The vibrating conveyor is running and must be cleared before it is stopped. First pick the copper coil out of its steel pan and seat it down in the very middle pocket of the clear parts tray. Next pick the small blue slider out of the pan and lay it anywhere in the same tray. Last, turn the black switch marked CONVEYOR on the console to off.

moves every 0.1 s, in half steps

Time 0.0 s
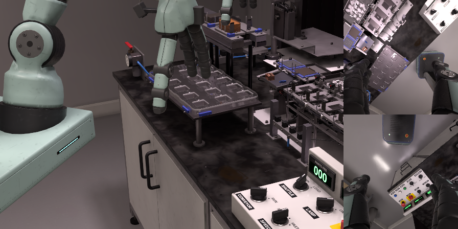C525 R501598494500600499542501591152t500408677i515590678m485590678e418517464 L541594614500600500457500410153t500592677i515409678m485409678e453514609

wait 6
L500500500
hold
hold
L501502503
L506512513500496500500t500496500i500504500m500504500
L513524527500488500500t500493500i500508500m500508500
L524542548500480500500t500490500i500510500m500510500
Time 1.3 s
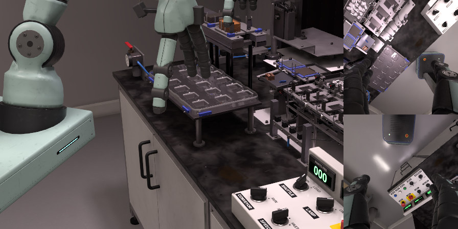C525 R501598494500600499542501591152t500408677i515590678m485590678e418517464 L542597617500600500461500408151t500588677i515414678m485414678e455515610

L532554565501476498500t500490500i500510500m500510500
L536562571501474498500t500491500i500510500m500510500
L538564573499472497500t500493500i500510500m500510500
L538564573499472497500t500494500i500510500m500510500
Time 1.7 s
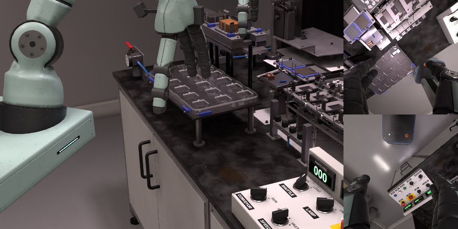C525 R501598494500600499542500591152t500408677i515590678m485590678e418517464 L550609631500600499479500402126t500576677i515427678m485427678e465522612

L537566575501472498500t500494500i500511500m500511500
L535566574501472498500t500493500i500511500m500511500
L534566572501472496500t500493500i500511500m500511500
L537566569501472496500t500492500i500511500m500511500
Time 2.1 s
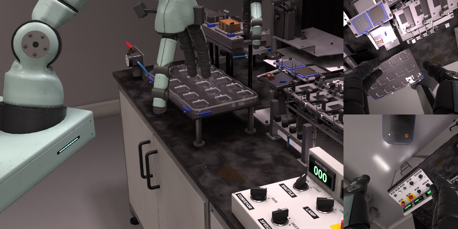C525 R501598494500600499542500591152t500408677i515590678m485590678e418517464 L557623647501600499500499400105t500568677i515441678m485441678e476533616

L538566567501472498500t500492500i500511500m500511500
L538564562501476498500t500491499i500511497m500511497
L538560556501482496500t500491500i500511492m500511492
L536554545501490496500t500491499i500511487m500511487
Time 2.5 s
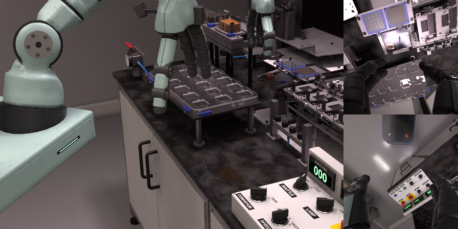C525 R501598494500600499542500591152t500408677i515590678m485590678e418517464 L565637660501600500517500401080t500557677i515455675m485455675e487548621

L536550534501496498500t500491500i500510485m500510485
L539552526t500490495i500510490m500510490
L540554524t500490490i500504495m500504495
L533546520t500490486i500503499m500503499
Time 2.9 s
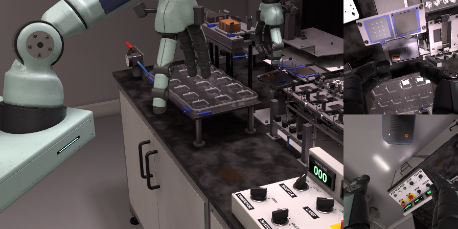C525 R501598494500600499542500591152t500408677i515590678m485590678e418517464 L573648666501600500519499402055t500544672i515467661m485467661e495566625

L522534515t500490487
L512518509t500492494i500502499m500502499
Lt500496503i500506498m500506498
Lt500503502i500501500m500501500
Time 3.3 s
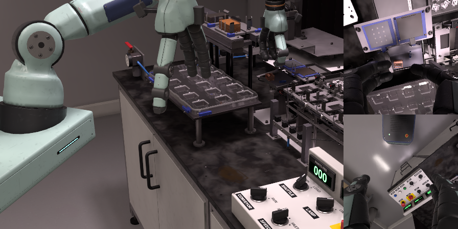C525 R501598494500600499542501591152t500408677i515590678m485590678e418517464 L576653669501600500519500402041t500534661i515470660m485470660e498574626

Lt500500497
Lt500500497
L500506500t500495497i500503499m500503499
L497518503500502500500t500499499i500499500m500499500
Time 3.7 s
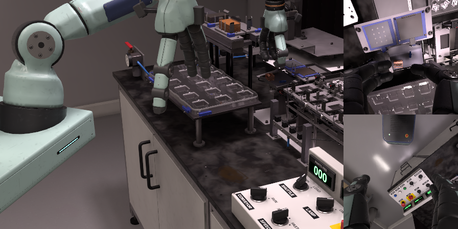C525 R501598494500600499542501591152t500408677i515590678m485590678e418517464 L576653669502600500519500402041t500534660i515471660m485471660e498574626

L492530503500504500500t500498498i500500499m500500499
L492534503500504500500t500500499i500498501m500498501
L492532503500504500500
L496526505
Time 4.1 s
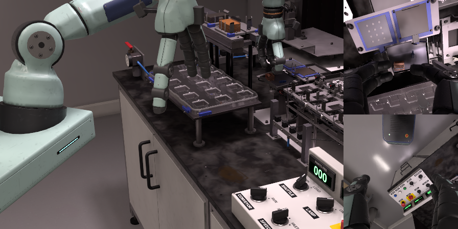C525 R501598494500600499542501591152t500408677i515590678m485590678e418517464 L575660669501600500516500401040t500532658i515470660m485470660e497575627

L499520504i500499500m500499500
L499516504
L497510503
L499504502
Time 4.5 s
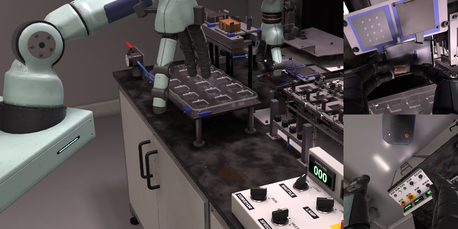C525 R501598494500600499542501591152t500408677i515590678m485590678e418517464 L574664670501600500515500401041t500532658i515469660m485469660e497576628

hold
hold
hold
Lt500496501i500504500m500504500
Lt500495501i500505500m500505500
